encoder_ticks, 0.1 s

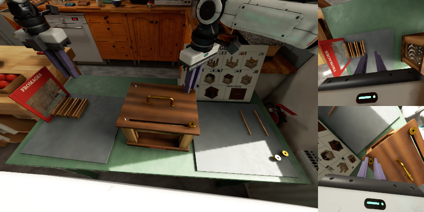R joints 99 21 -93 82 98 -92 18, 506 -81 212, 0 0 -100, -69 73 0, 20. L joints 118 57 -116 80 -75 90 19, 506 411 239, 0 0 -100, -1 -100 0, 27. Torso joints 409. Base. Head 6 53. Camera 144 8 550, 60 6 -80, 10 -99 0
3177,2288,990,2982,3168,1007,2247,20,3391,2700,723,2957,1195,3072,2261,27,409,0,0,2048,2113,2647

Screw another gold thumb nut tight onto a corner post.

3192,2290,972,2985,3183,1017,2542,14,3394,2700,723,2957,1195,3075,2261,27,407,0,0,2048,2113,2647
